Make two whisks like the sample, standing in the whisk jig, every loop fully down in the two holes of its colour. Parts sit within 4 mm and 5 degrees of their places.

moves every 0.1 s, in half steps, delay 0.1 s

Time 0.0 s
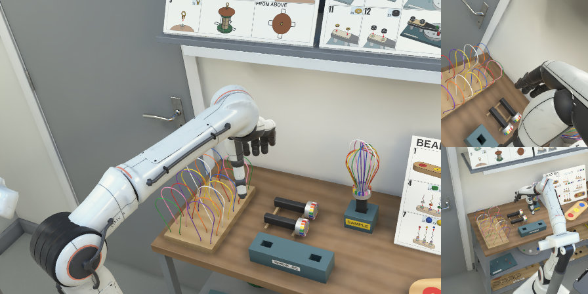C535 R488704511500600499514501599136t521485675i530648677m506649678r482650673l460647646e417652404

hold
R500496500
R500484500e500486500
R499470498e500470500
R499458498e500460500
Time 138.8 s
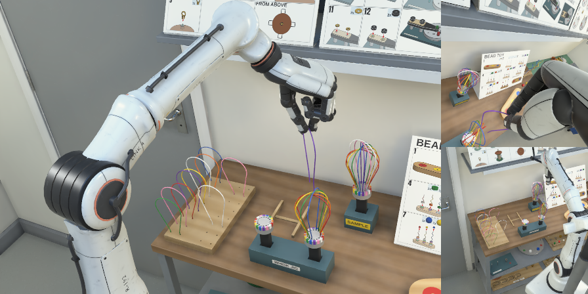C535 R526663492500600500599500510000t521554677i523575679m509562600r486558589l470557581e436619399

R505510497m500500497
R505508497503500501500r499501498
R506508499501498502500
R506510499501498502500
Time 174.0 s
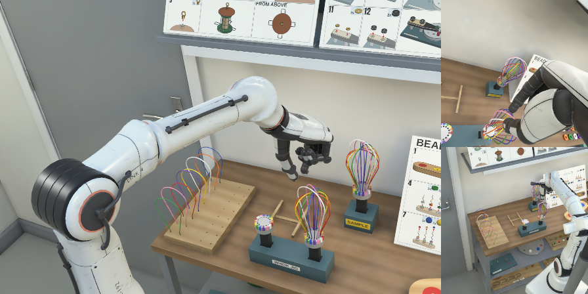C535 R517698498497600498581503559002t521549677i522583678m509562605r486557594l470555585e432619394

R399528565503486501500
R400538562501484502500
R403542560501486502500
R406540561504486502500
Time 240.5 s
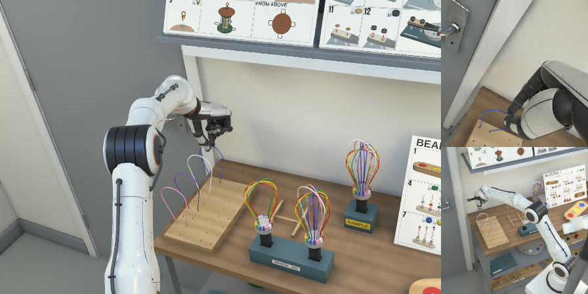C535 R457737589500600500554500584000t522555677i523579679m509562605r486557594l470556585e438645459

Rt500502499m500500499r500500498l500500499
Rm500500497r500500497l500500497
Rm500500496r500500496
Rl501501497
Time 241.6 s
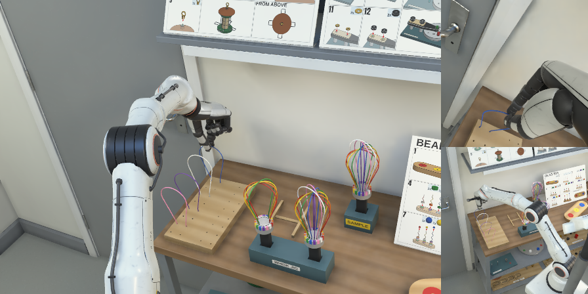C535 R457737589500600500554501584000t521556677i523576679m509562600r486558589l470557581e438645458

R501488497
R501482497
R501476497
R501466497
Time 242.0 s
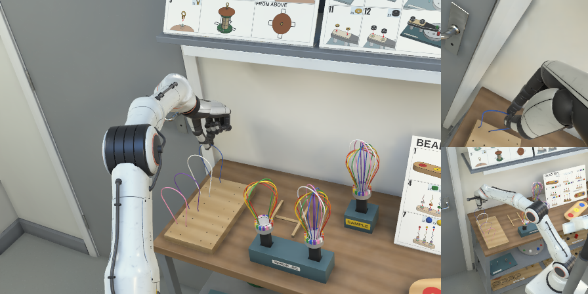C535 R457735589500600500554500584000t521556677i523576679m509562600r486558589l470557581e438644458

R507462493
R520464487
R542468476
R565470464
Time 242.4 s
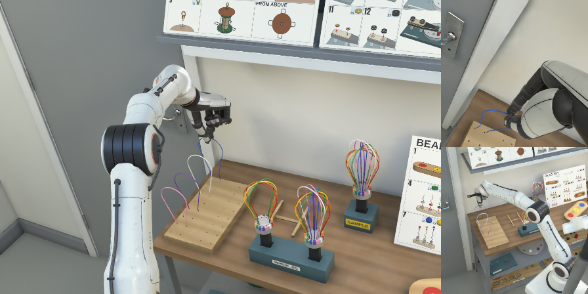C535 R458729588500600500554500584000t521556677i523576679m509562600r486558589l470557581e438642456

R578466451
R583458441
R571446432500512500500
R546438429500532500500
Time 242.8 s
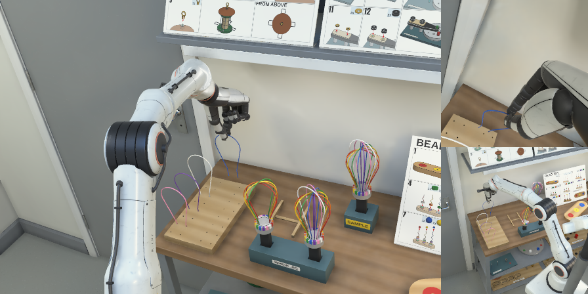C535 R475721579500600500554500584000t521556677i523576679m509562600r486558589l470557581e443636447

R523430427499544498500
R516422419497548499500
R515418415497546499500
R517418414497546499500
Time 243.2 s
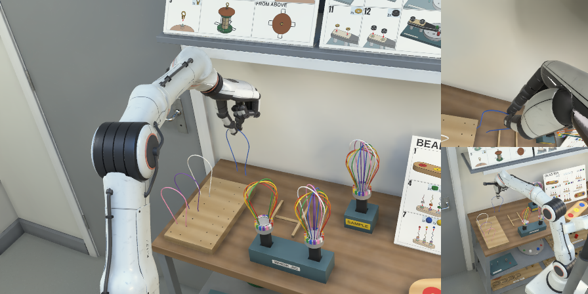C535 R482706563499600502576500565000t521556677i523576679m509562600r486558589l470557581e441628435

R517416414496548500500
R515418415494548499500
R516418417494546499500
R517416414496546500500
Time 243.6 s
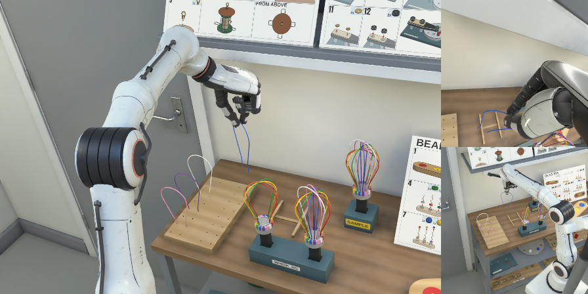C535 R487688544500600502594499535000t521556677i523576679m509562600r486558589l470557581e439623424

R517416414496548500500
R515420415496548500500
R513434426496542500500
R511452439496536500500
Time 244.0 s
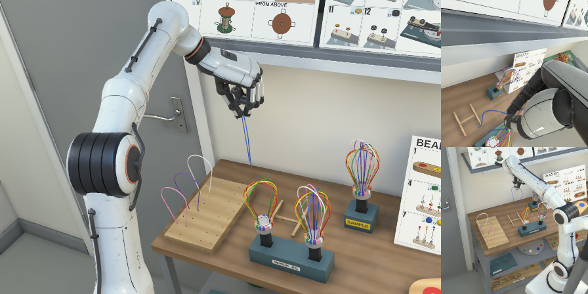C535 R490670526500600503600500501000t521556677i523576679m509562600r486558589l470557581e438622418

R512474448494530501500
R512492448494522501500
R510502451496516500500
R508504460497512499500
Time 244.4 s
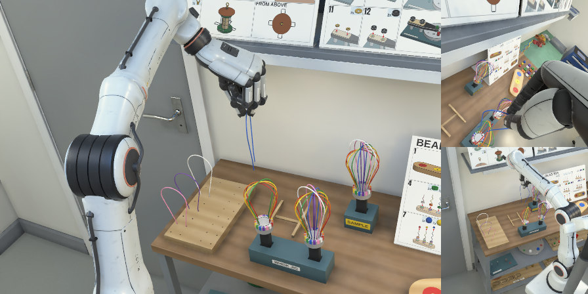C535 R493663515500600502598500480000t521556677i523576679m509562600r486558589l470557581e438621415

R505506474497510499500
R503506482498508501500
hold
R501500494
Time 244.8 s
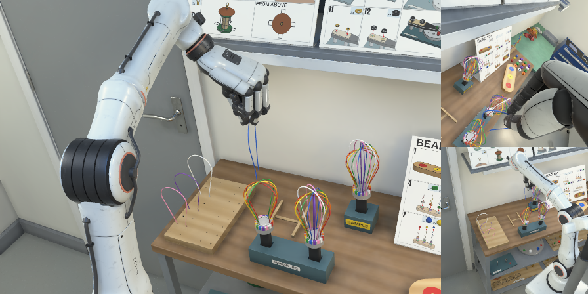C535 R494665507500600501596500471000t521556677i523576679m509562600r486558589l470557581e437620412

hold
hold
hold
hold
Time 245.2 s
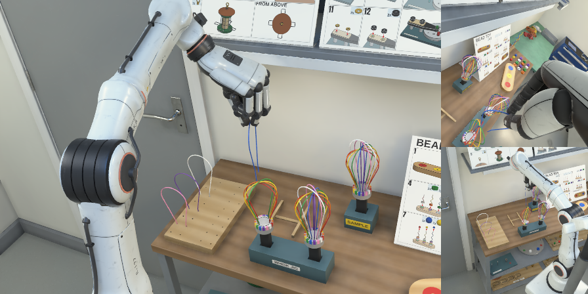C535 R494665507500600501596500471000t521556677i523576679m509562600r486558589l470557581e437620412

hold
hold
R499500498
hold
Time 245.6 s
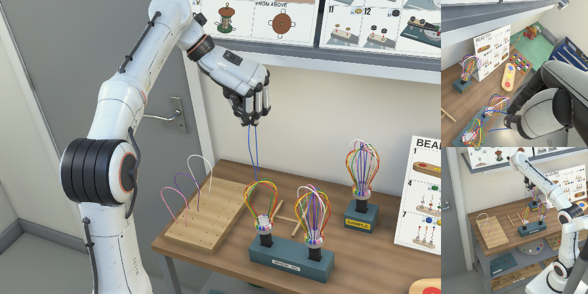C535 R494665507500600501596500471000t521556677i523576679m509562600r486558589l470557581e437620412

hold
hold
R502502499
R503506498
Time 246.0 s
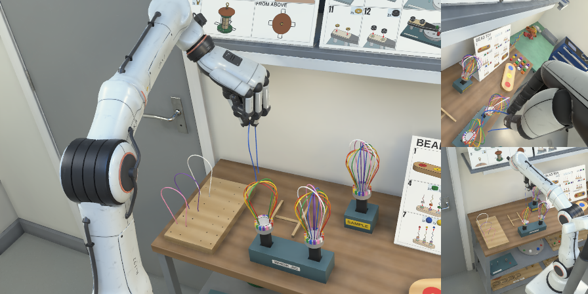C535 R494665507500600501596500471000t521556677i523576679m509562600r486558589l470557581e437620412

R505508497502500499500
R507508496
R505506497503498501500
R503508498
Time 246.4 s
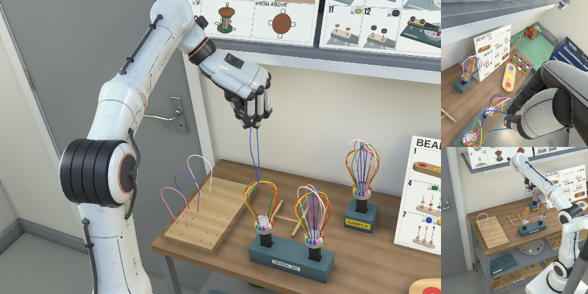C535 R495667507500600501596500471000t521556677i523576679m509562600r486558589l470557581e437620411

R503514498
R502522496
R501524497
R499526498
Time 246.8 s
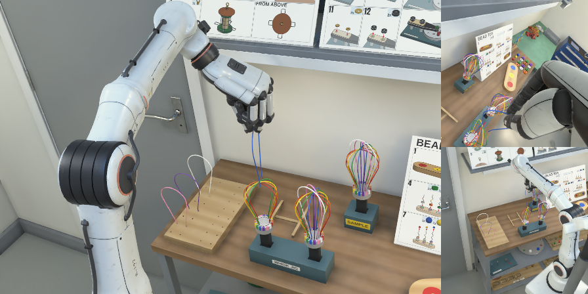C535 R496670507500600502596501472000t521556677i523576679m509562600r486558589l470557581e437620410

R499536498500506500500
R499550498500514500500
R496564500500522500500
R494572501500526500500
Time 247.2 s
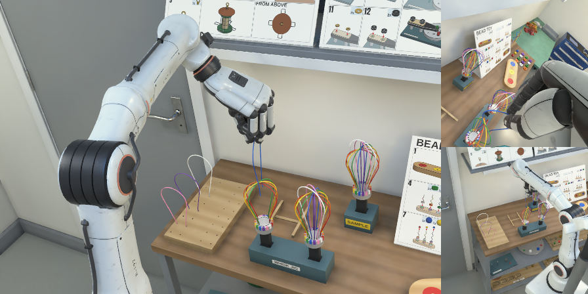C535 R496679507500600502594501467000t521556677i523576679m509562600r486558589l470557581e437620411

R496572500500526500500
R497566499500524500500
R497552499500516500500
R499540498
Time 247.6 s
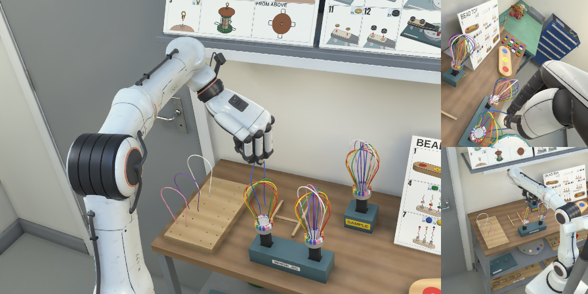C535 R495695507500600502586501449000t521556677i523576679m509562600r486558589l470557581e439621417

R501528497500502500500
R501518497
hold
hold
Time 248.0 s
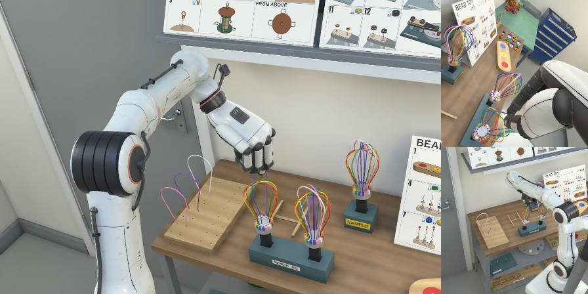C535 R495702507501600502584501446000t521556677i523576679m509562600r486558589l470557581e439622419

hold
R501500497
hold
hold
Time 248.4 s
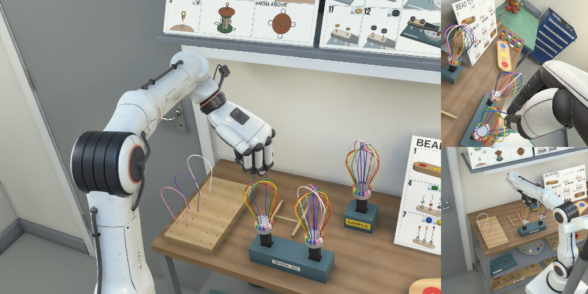C535 R495702507501600502585501447000t521556677i523576679m509562600r486558589l470557581e439622419

R499498498
hold
hold
hold
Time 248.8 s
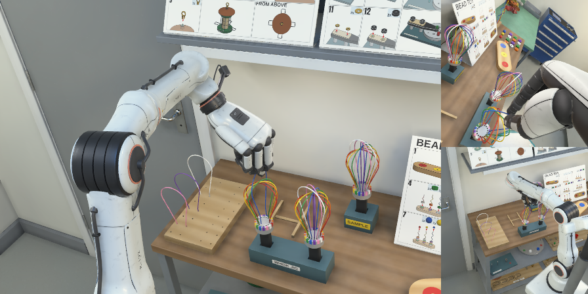C535 R495702507501600502585501447000t521556677i523576679m509562600r486558589l470557581e439622419

hold
R499500498
R499502498
R499502498
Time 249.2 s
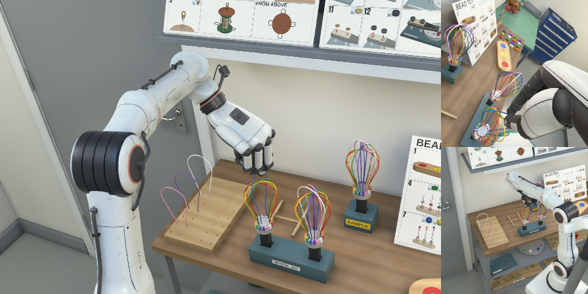C535 R495702507501600502585501447000t521556677i523576679m509562600r486558589l470557581e439622419

R500502500
R500502500
R499504498
R501504497
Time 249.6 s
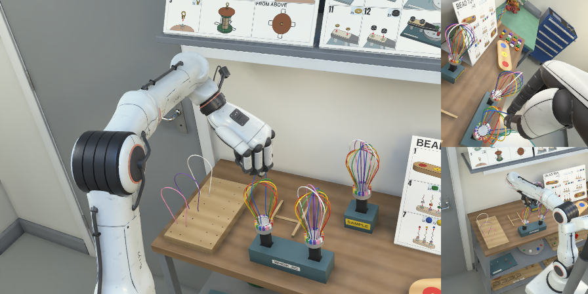C535 R494703508501600502585501447000t521556677i523576679m509562600r486558589l470557581e439622420

R501504497
R501506497
R499508498
R501508497
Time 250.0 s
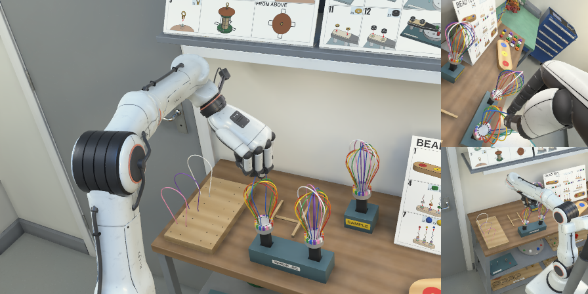C535 R494704507501600502585501447000t521556677i523576679m509562600r486558589l470557581e439622420

R501508497
R502510496t501502499i500498499
R502510496t500501500i500499500
R502508496t500499500i500501500
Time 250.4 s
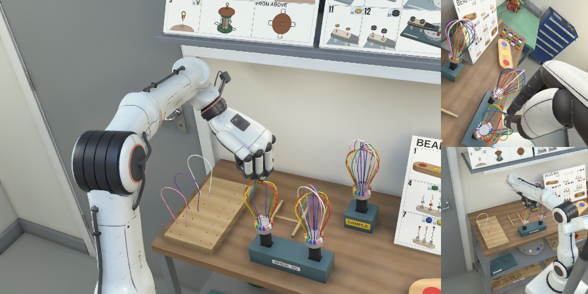C535 R495707507501600502585501447000t522556677i523576679m509562600r486558589l470557581e439622420

R502506496t500498500i500501500
Rt500498500i500502500
Rt500497500i500503500
Rt500494500i499507500m500500502r500500502l500500501
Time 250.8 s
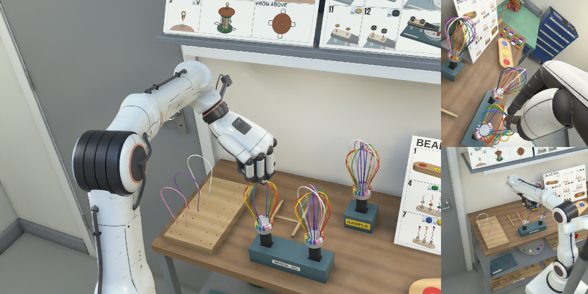C535 R495708507501600502585501447000t522554677i523578679m509562600r486558589l470557581e440622420

Rt500496500m500500503r500500503l500500502
Ri499504500l500500502
R500496500m500500503r500500502l500499502
R498478501r500499502
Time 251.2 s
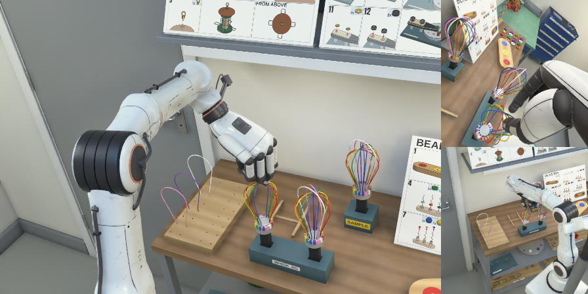C535 R495708507501600502585501447003t521549677i522584679m509562603r486558591l469557582e440622420

R493460504500498500500l501499501
R477462516500482500500l501500501
R459480533498466501500
R442494550500456500500
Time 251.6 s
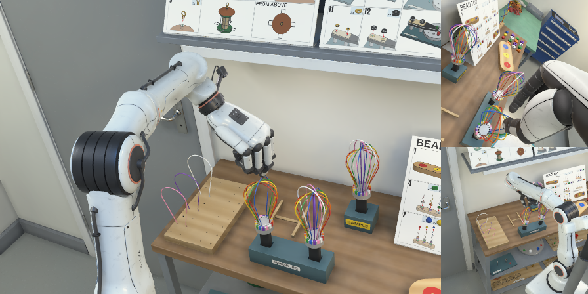C535 R494703508501600502586501449003t521549677i522585679m509562605r486557593l470555584e439622419

R432500561500448500500
R437508554500448500500
R446518545503448501500
R448528544503448501500
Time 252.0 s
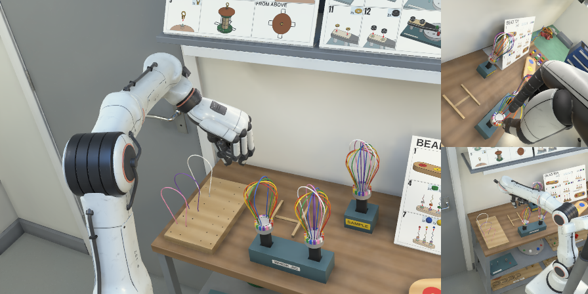C535 R481702520500600500598500481003t521549677i522585679m509562605r486557593l470556584e436622418

R445534548503448501500
R443540552503446501500
R440540551503446501500
R442540550503446501500
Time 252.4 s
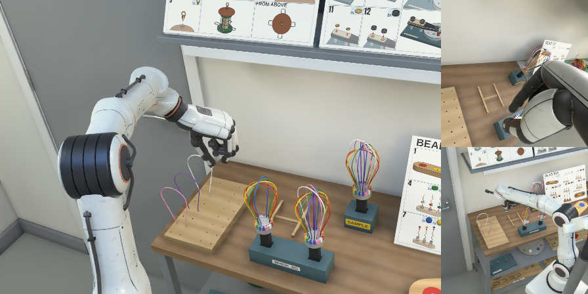C535 R469709530500600500598500520003t521549677i522585679m509562605r486557593l470556584e434621418

R444540549504446502500
R444538549504446502500
R444538549504448502500
R449534543504452502500
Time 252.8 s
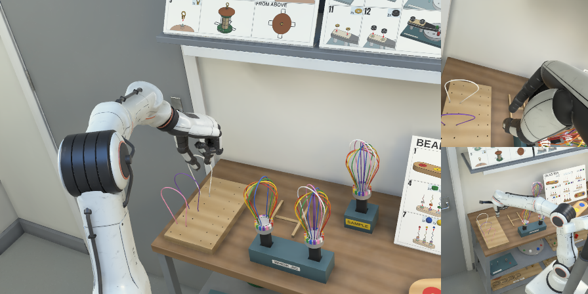C535 R455719543500600499578500562003t521549677i522585679m509562605r486557593l470556584e433622420

R459528537504458502500
R467526530504470502500
R473524524504486502500
R475526520
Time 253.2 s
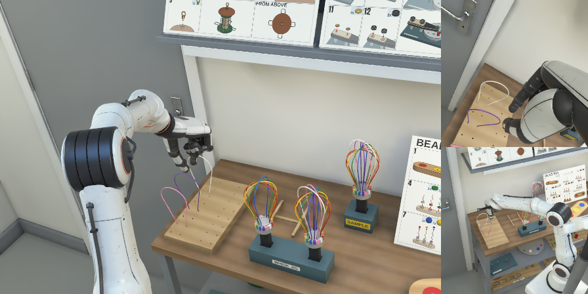C535 R446725551501600499557501582003t521549677i522585679m509562605r486557593l470556584e433624425

R478524518503500501500
R486514511
hold
hold
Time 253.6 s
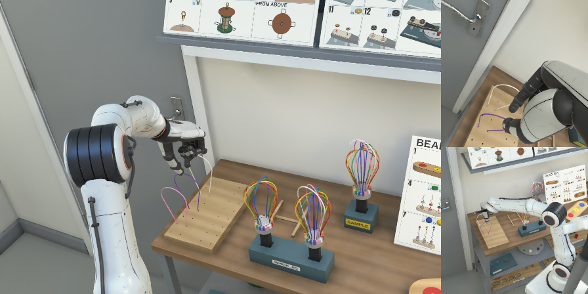C535 R440731556500600500554500584003t521549677i522585679m509562605r486557593l470556584e432626430

hold
hold
R500512496
R499524491
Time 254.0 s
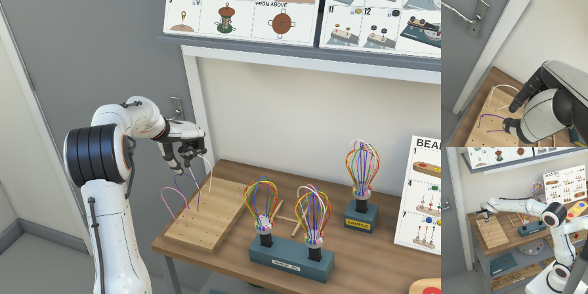C535 R440731556500600500554500584003t521549677i522585679m509562605r486557593l470556584e432626430

R499526491
R499516494
R500508496
hold
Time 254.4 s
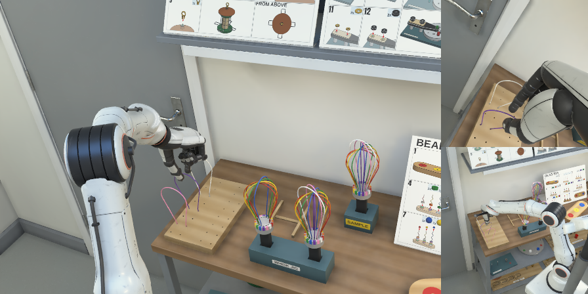C535 R439736555500600500554500584003t521549677i522585679m509562605r486557593l470556584e431626431

hold
Rt500503500i501495500
Rt500506500i501493500
Ri501492500
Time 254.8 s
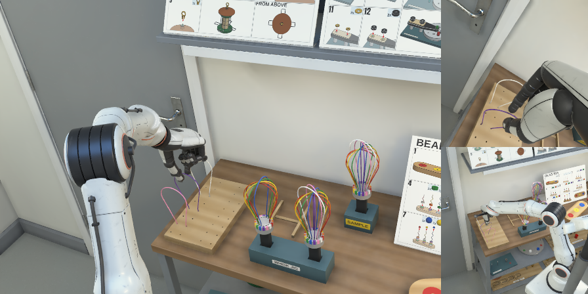C535 R439736555500600500554500584000t522551677i523582679m509562605r486557593l470556584e431626431

Rt500505500i501493499
Rt500505500
Rt500501499
Rt500503499i500496499m500499498r500500499l500500499
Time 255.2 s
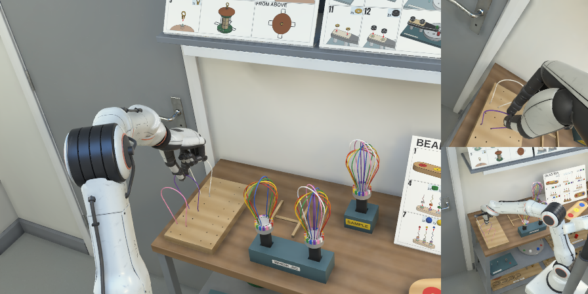C535 R439736555500600500554500584000t521555677i523576679m509562605r486557593l470556584e431626431

Rt500502499m500499497r500501497l500500497
Rm500500496r500501496
hold
R503498501
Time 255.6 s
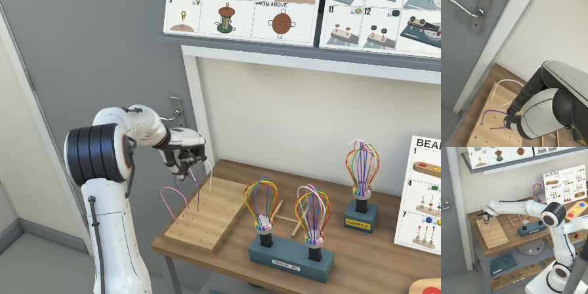C535 R439736555500600500554500584000t521555677i523575679m509562601r486558590l470556582e431626431

R504498502
R504498502m500500499r500500499l501501499
R504496502
R504494502
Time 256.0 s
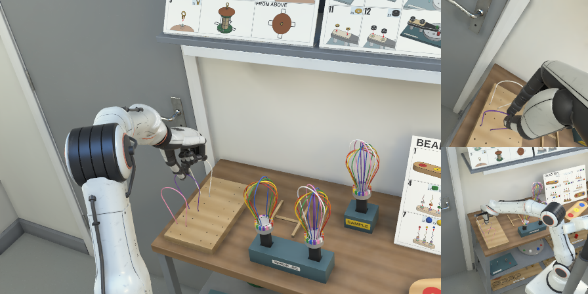C535 R440736556500600500554500584000t521555677i523575679m509562600r486558589l470556581e432626432

R503492501
R502486499
R501478497
R501468497
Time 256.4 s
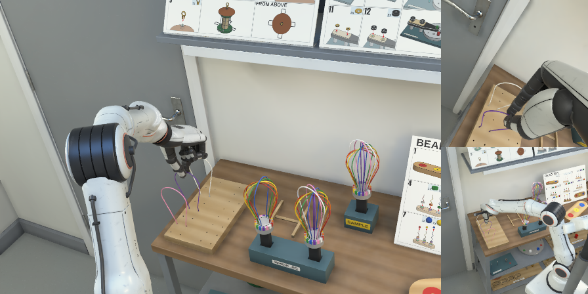C535 R440734557500600500554500584000t521555677i523575679m509562600r486558589l470557580e432626432

R501462497
R507458496
R515454490
R529442482
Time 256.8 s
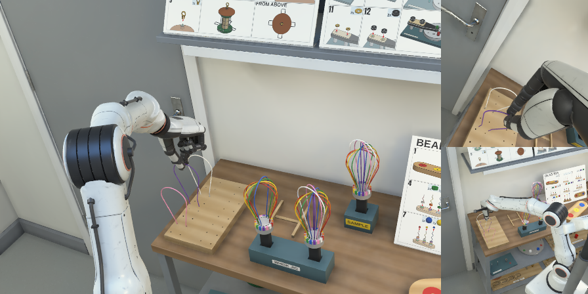C535 R441726557500600500554500584000t521555677i523575679m509562600r486558589l470557580e432625429

R542426476
R551414473
R558404469
R560402465
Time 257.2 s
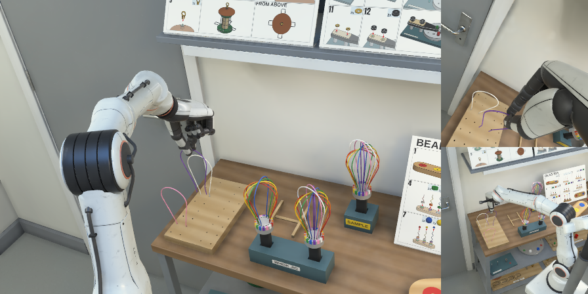C535 R451709552500600501554499584000t521555677i523575679m509562600r486558589l470557580e434622421

R560402465
R559408459497512499500
R558416450497526499500
R557428441500538500500
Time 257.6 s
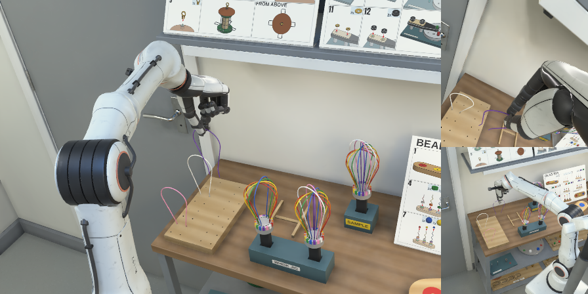C535 R463689544499600500559500580000t521555677i523575679m509562600r486558589l470557580e435620411

R559430435500548500500
R558434434497552499500
R558434434496552498500
R558434434494550499500
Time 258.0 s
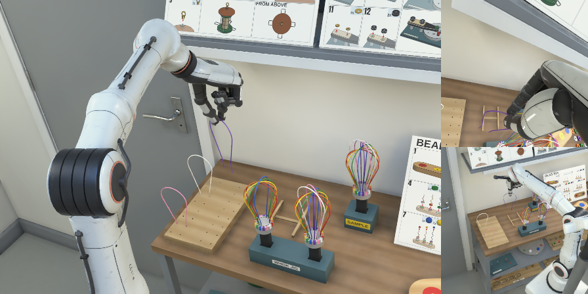C535 R476674530499600502584500555000t521555677i523575679m509562600r486558589l470557580e435619404

R554438436496548500500
R547454447497544499500
R539472457496536498500
R536488459494526499500
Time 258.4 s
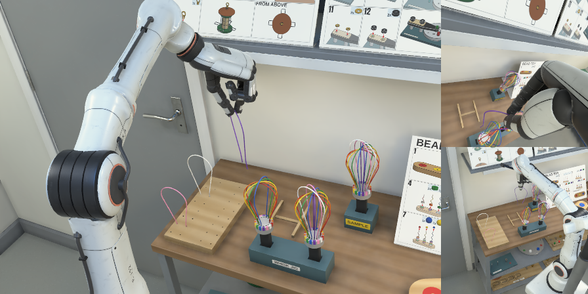C535 R487662517499600503597500524000t521555677i523575679m509562600r486558589l470557580e435619403

R536500459496516500500
R532506464497510499500
R524508474499508498500
R516506483499506498500
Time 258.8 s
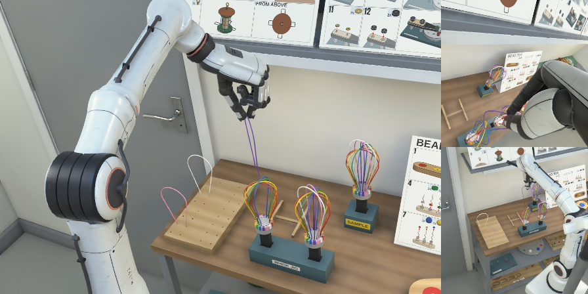C535 R494662509499600501599501512000t521555677i523575679m509562600r486558589l470557580e435619401

R510504489497504499500
hold
hold
hold
